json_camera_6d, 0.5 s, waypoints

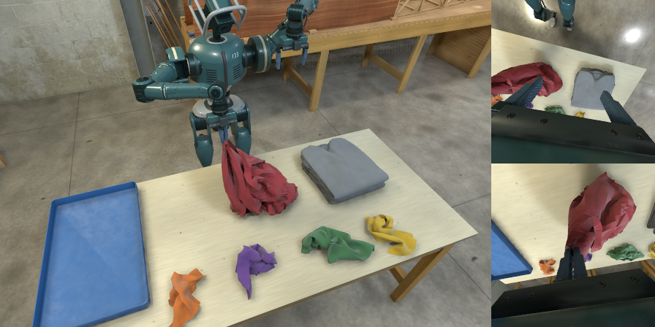R -88 -97 1217, 8 85 52, 94 -24 24, 4. L 197 -438 1298, 0 71 70, 94 -24 24, 110. Base. Camera 1938, 0 -71 -70
{"right": {"position": [-0.088, -0.097, 1.217], "rotation": [-0.329, -0.469, 0.820, 0.941, -0.238, 0.242], "gripper": 0.004}, "left": {"position": [0.197, -0.438, 1.298], "rotation": [-0.337, -0.659, 0.672, 0.941, -0.235, 0.242], "gripper": 0.110}, "base": [0.000, 0.000, 0.000]}

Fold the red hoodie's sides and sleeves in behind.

{"right": {"position": [-0.092, -0.184, 1.125], "rotation": [-0.292, -0.188, 0.938, 0.940, -0.236, 0.245], "gripper": 0.000}, "left": {"position": [0.197, -0.438, 1.298], "rotation": [-0.338, -0.659, 0.672, 0.941, -0.236, 0.242], "gripper": 0.110}, "base": [0.000, 0.000, 0.000]}
